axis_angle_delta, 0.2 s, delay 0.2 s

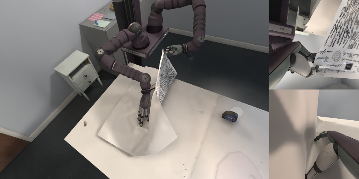R 473 -658 902, 55 -6 -83, -4 -100 5, 114, tips 18 -44 126, 22 115 139, 4 171 116, -18 161 111, -41 137 96. L 371 -299 1110, -36 -82 44, 78 -1 62, 0, tips 13 -34 140, 16 -42 141, 7 -38 65, -9 -36 58, -23 -35 52. Camera 664 -994 1754, -40 42 -81, 83 54 -13

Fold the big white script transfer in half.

right position: -0.1 -0.1 -0.3; rotation: 0.80 0.41 -0.44 0.7; thumb: 0.0 0.1 0.0; index: -0.1 0.0 -0.1; middle: 0.0 0.0 0.0; ring: 0.0 0.0 0.0; little: 0.0 0.2 -0.4
left position: -2.7 0.1 -1.6; rotation: -0.01 -1.00 -0.06 7.6; thumb: 0.3 -1.0 -0.3; index: 0.1 0.9 -0.4; middle: 0.0 0.0 0.0; ring: 0.0 0.0 0.0; little: 0.0 0.0 0.1
